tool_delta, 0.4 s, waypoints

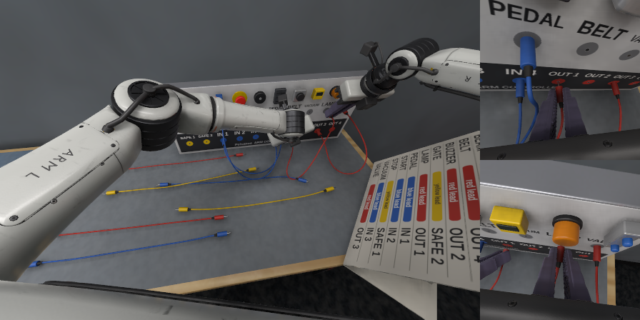R 320 347 513, -8 84 53, 99 0 15, 12. L 190 444 494, 26 73 63, 89 -43 13, 11. Base. Head 6 49. Camera 507, 0 76 65, 100 0 0

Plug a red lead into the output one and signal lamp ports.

R509500507499501501488 L510498506501500501489 B500500500
